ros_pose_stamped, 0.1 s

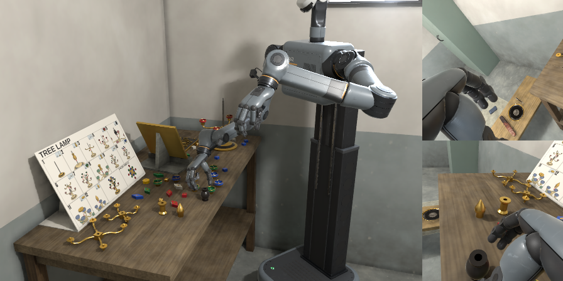R 582 -88 63, -2 47 -88, 100 3 -1, 57, tips 16 10 123, 27 83 124, 6 84 125, -13 40 67. L 620 294 426, 3 -1 -100, -96 -27 -2, 58, tips 17 -10 123, 27 -84 124, 6 -84 124, -13 -40 66. Base. Camera 1325 1244 810, -48 -81 -34, -86 52 -2
right_pose: {position: {x: 0.5822, y: -0.0877, z: 0.0634}, orientation: {x: -0.677, y: -0.695, z: -0.167, w: 0.176}}
right_gripper: {position: 0.0573}
right_thumb: {thumb_x: 0.0164, thumb_y: 0.0098, thumb_z: 0.1234}
right_index: {index_x: 0.0269, index_y: 0.0833, index_z: 0.1242}
right_middle: {middle_x: 0.0056, middle_y: 0.0838, middle_z: 0.1245}
right_ring: {ring_x: -0.0131, ring_y: 0.0400, ring_z: 0.0667}
left_pose: {position: {x: 0.6200, y: 0.2943, z: 0.4259}, orientation: {x: -0.796, y: 0.606, z: -0.016, w: 0.003}}
left_gripper: {position: 0.0578}
left_thumb: {thumb_x: 0.0170, thumb_y: -0.0096, thumb_z: 0.1232}
left_index: {index_x: 0.0269, index_y: -0.0837, index_z: 0.1244}
left_middle: {middle_x: 0.0056, middle_y: -0.0841, middle_z: 0.1241}
left_ring: {ring_x: -0.0131, ring_y: -0.0401, ring_z: 0.0664}
base: {forward: 0.0000, left: 0.0000, turn_left: 0.000}

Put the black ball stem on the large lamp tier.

right_pose: {position: {x: 0.5821, y: -0.0766, z: 0.0453}, orientation: {x: -0.677, y: -0.695, z: -0.167, w: 0.176}}
right_gripper: {position: 0.0437}
right_thumb: {thumb_x: 0.0164, thumb_y: 0.0188, thumb_z: 0.1234}
right_index: {index_x: 0.0259, index_y: 0.0743, index_z: 0.1242}
right_middle: {middle_x: 0.0056, middle_y: 0.0758, middle_z: 0.1245}
right_ring: {ring_x: -0.0132, ring_y: 0.0401, ring_z: 0.0662}
left_pose: {position: {x: 0.6200, y: 0.2943, z: 0.4256}, orientation: {x: -0.796, y: 0.606, z: -0.015, w: 0.003}}
left_gripper: {position: 0.0582}
left_thumb: {thumb_x: 0.0171, thumb_y: -0.0098, thumb_z: 0.1232}
left_index: {index_x: 0.0270, index_y: -0.0839, index_z: 0.1244}
left_middle: {middle_x: 0.0056, middle_y: -0.0846, middle_z: 0.1241}
left_ring: {ring_x: -0.0132, ring_y: -0.0400, ring_z: 0.0665}
